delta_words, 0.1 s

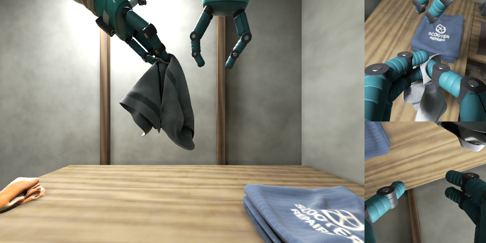R 78 -144 287, -7 91 42, -96 -18 22, 49, tips 0 -34 146, 12 33 147, -12 33 147. L -42 -143 272, 76 61 21, 26 0 -96, 0, tips 0 5 145, 12 -4 145, -12 -7 146. Base. Head 0 0. Camera 1114, 0 0 100, 100 0 0

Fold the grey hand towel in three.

R open 6t500497500i500503500m500503500 L right 0t500486493i500509495m500511495 B500500500 E499500
